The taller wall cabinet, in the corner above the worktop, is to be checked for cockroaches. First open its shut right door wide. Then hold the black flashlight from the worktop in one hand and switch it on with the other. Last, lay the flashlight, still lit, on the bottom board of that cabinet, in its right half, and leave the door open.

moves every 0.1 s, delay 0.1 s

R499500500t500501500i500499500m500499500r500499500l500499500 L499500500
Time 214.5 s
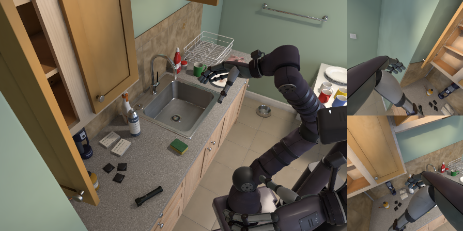C545 R534631417430565470462502592114t515476637i521609641m504609641r487610636l472611618e638673407 L544631317445558560573499568114t515524637i521391641m504391641r487390636l472389618e626672250

R496500499500501500500
R492501498500502501500t500502501i500497500m500497500r500497500l500498501
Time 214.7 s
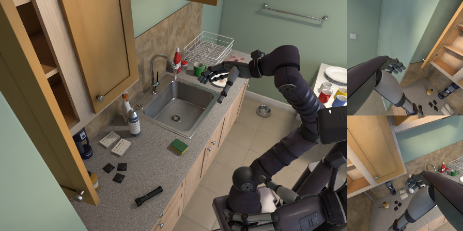C545 R534631417430564470462502593114t515477638i521608641m504609641r487609636l472610618e638673407 L544631317445558560573499568114t515524637i521391641m504391641r487390636l472389618e626672250

R483503495500504502500
R473505493500507503500t500504502i500499500m500499500r500499500l500497502
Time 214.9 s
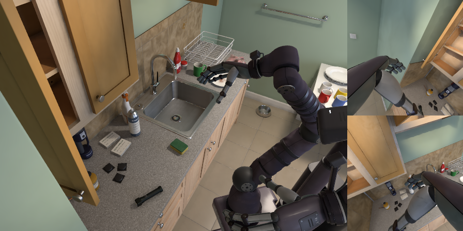C545 R532632416429564471464501593114t515477638i521606641m504607640r487607636l472609619e637672406 L544631317445558560573499568114t515524637i521391641m504391641r487390636l472389618e626672250

R465507491500510504500t500506502i500499500r500497500
R460508490500511504500t500510503i500497501m500499500r500495500
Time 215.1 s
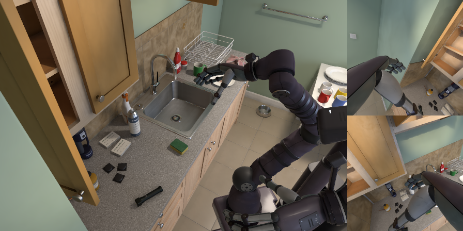C545 R527632415426562475469501595111t515480639i521606641m504607641r488607636l472607620e636671402 L545631317445558560573499568114t515524637i521391641m504391641r487390636l472389618e626672250

R458508490501511505500t500503500i500495500m500495500r500495500l500497501
R457508491501511505500r500496500l500496500
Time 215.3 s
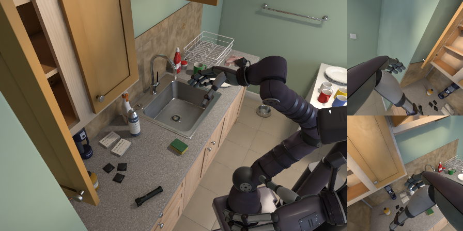C545 R519634414423561480475500597104t515485640i521603641m504605640r488603636l472606621e634669398 L544631317445558560573499568114t515524637i521391641m504391641r487390636l472389618e626672250

R457508492501512505500t500500499i500497499m500495500r500496500l500496500
R457509492500512505500t500501501i500499500m500499500r500496500l500496499e480489476
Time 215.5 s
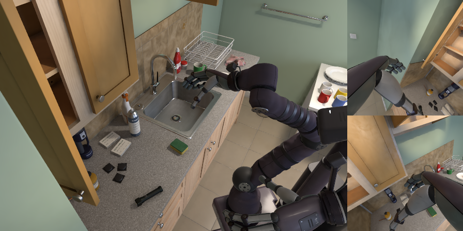C545 R512635412420559486482498598102t515484639i521601641m504601640r488600636l472602621e631667393 L544631317445558560573499568114t515524637i521391641m504391641r487390636l472389618e626672250

R457509493500511505500t500511504i500494501m500497500r500497500
R457509494500511506500t500501500i500495500m500495500r500497500l500497500
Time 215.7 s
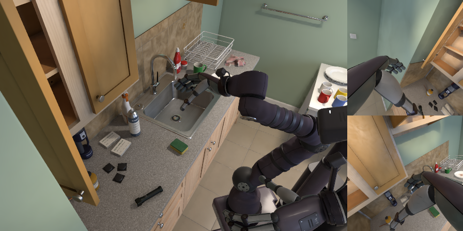C545 R505636411418556492489498599097t515488641i521599641m504601640r488598636l472599621e627665390 L544631317445558560573499568114t515524637i521391641m504391641r487390636l472389618e626672250

R457508496500511506500t500503498m500495500r500496500l500497500
R457508497500511506500t500501497i500496499m500495500r500496500l500496500
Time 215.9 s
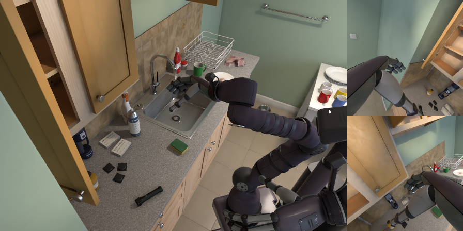C545 R497638411416553498495497600091t515490641i521595641m504596640r488596636l472598621e623663385 L544631317445558560573499568114t515524637i521391641m504391641r487390636l472389618e626672250

R456509498500511505500t500500499i500495500m500495500r500496500l500496500
R456509500500511505500t500502500i500498500m500499500r500495500l500495500
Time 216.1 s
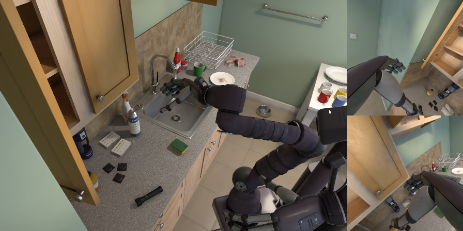C545 R490639411414551503502497600087t515491640i521592640m504593640r488593636l472595621e617661381 L544631317445558560573499568114t515524637i521391641m504391641r487390636l472389618e626672250

R456509501501512505500t500513501i500493500m500496500
R457509503501512505500t500504500i500496500m500495500r500496500l500497500
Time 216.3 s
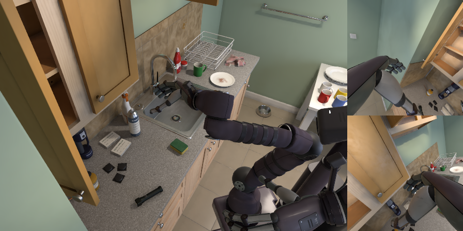C545 R482640411413549509509497600081t515496640i521590640m504592640r488590636l472592621e611660377 L544631317445558560573499568114t515524637i521391641m504391641r487390636l472389618e626672250

R457509505501512505500t500502499i500495500r500496500l500497500
R458509506500511505500t500499499m500499500r500495500l500495500
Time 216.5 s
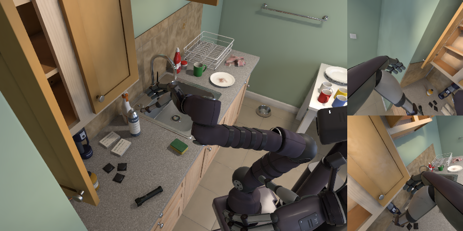C545 R475642412413546516517497599075t515497640i521587640m504588641r488587636l472590621e604659373 L544631317445558560573499568114t515524637i521391641m504391641r487390636l472389618e626672250

R458509508500511506500t500512501i500493500m500498500r500496500
R458509510500511506500t500504500i500496500m500495500r500497500l500497500e455497489
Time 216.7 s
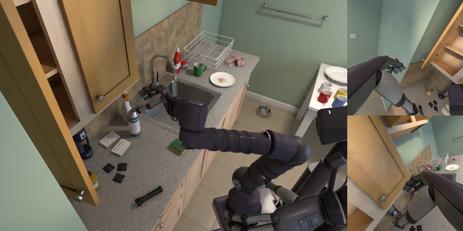C545 R468643413413544522523497597070t515501640i521584640m504588641r488584636l472587621e596658371 L544631317445558560573499568114t515524637i521391641m504391641r487390636l472389618e626672250

R459509513500511506500t500502500i500497500r500497500l500497500e454499490
R460510515500511505500t500499499i500498500m500495500r500496500l500496500
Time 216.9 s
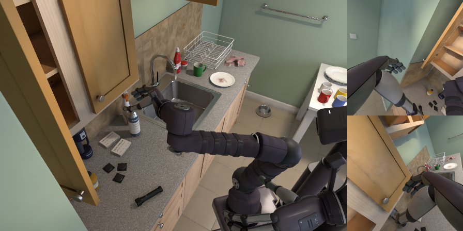C545 R461645415413541528530498595065t515503640i521581640m504584641r488583636l472585621e588658369 L544631317445558560573499568114t515524637i521391641m504391641r487390636l472389618e626672250

R462511516500511505500t500502500i500497500m500495500r500496500l500496500
R463511517501510505500i500496500m500495500r500496500l500497500
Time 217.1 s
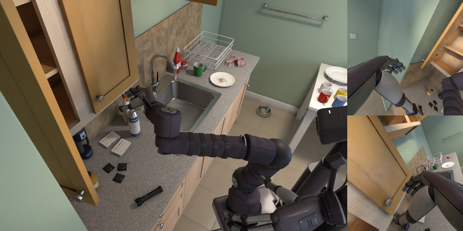C545 R454646418414538534536499593061t515504640i521579640m504581641r488580636l472582621e580658367 L544631317445558560573499568114t515524637i521391641m504391641r487390636l472389618e626672250

R469510515501509504500i500499500m500499500r500498500
R477507512500507503500t500511499i500494499m500497499
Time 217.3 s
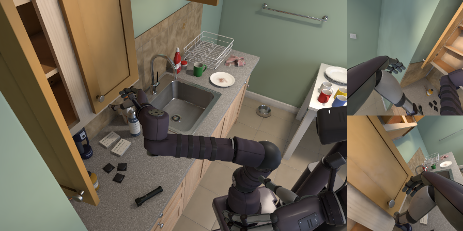C545 R448648421415536539542499591058t515505640i521578640m504579641r488578636l472581621e572660365 L544631317445558560573499568114t515524637i521391641m504391641r487390636l472389618e626672250

R487504507500504502500t500502500i500499500m500498500
Rt500507500i500495500m500496500
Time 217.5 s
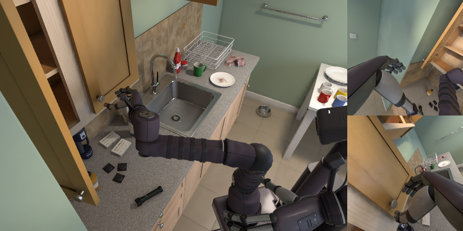C545 R445649423416535542545500589050t515511639i521575640m504577640r488578636l472581621e568661365 L544631317445558560573499568114t515524637i521391641m504391641r487390636l472389618e626672250

Rt500496500i500502500m500500501
Ri500502500m500501500
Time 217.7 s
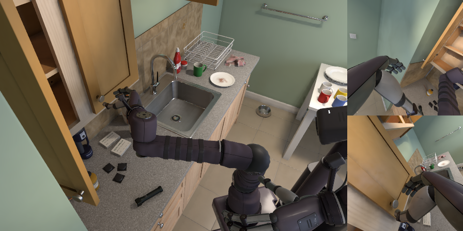C545 R444649423416535542545500589049t516511640i521574640m504576641r488578636l472581621e567661365 L544631317445558560573499568114t515524637i521391641m504391641r487390636l472389618e626672250

hold
hold
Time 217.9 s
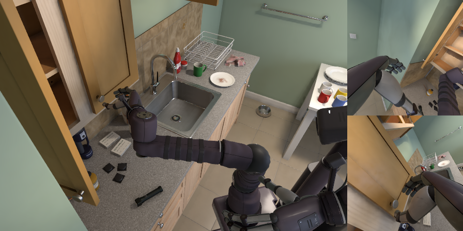C545 R444649423416535542545500589055t515507639i521576640m504577640r488578636l472581621e567661365 L544631317445558560573499568114t515524637i521391641m504391641r487390636l472389618e626672250

hold
hold
R502499502
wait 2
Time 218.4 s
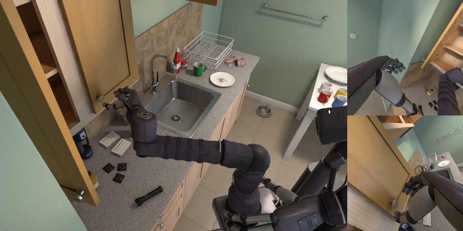C545 R444649423416535542545500589055t515507639i521576640m504577640r488578636l472581621e567661365 L544631317445558560573499568114t515524637i521391641m504391641r487390636l472389618e626672250

hold
R500500502m500499500r500499500l500499500
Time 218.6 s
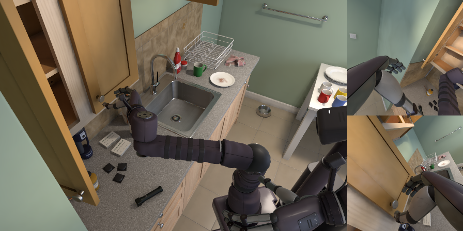C545 R445649423416535542545500589055t515507639i521576640m504577640r488578636l472581621e567661365 L544631317445558560573499568114t515524637i521391641m504391641r487390636l472389618e626672250

R497502504t500503500i500499500r500498500l500498500
R492504507t500510500i500495500m500497500r500496500l500496500
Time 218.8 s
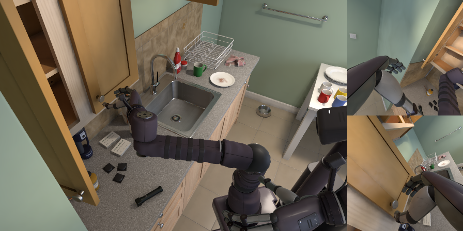C545 R444649423416535542545500589054t515508639i521576640m504577640r488577636l472580621e567661365 L544631317445558560573499568114t515524637i521391641m504391641r487390636l472389618e626672250

R487506510500500501500t500504500i500498500m500499500l500496500
R483507511t500513499i500493499m500496499r500495500l500495500
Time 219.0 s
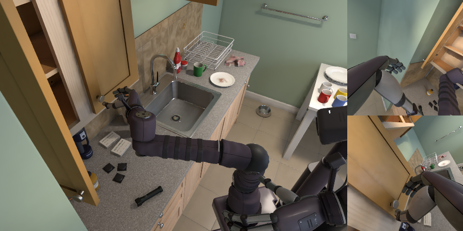C545 R442650425416534542545500589045t515514640i521573640m504575640r488574636l472577621e565661365 L544631317445558560573499568114t515524637i521391641m504391641r487390636l472389618e626672250

R481508512t500498500i500497500m500495500
R480508512t500497500i500497500r500496500l500496500
